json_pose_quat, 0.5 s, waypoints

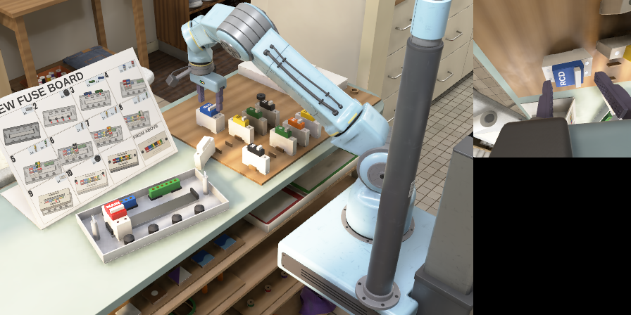R 653 -12 92, 0 0 -100, -100 -1 0, 60. Base. Camera -423 960 948, 56 -58 -59, -72 -69 -1
{"arm": {"position": [0.653, -0.012, 0.092], "rotation": [0.002, -0.710, 0.704, -0.002], "gripper": 0.060}, "base": [0.000, 0.000, 0.000]}

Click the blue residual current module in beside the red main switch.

{"arm": {"position": [0.650, -0.012, 0.070]}}
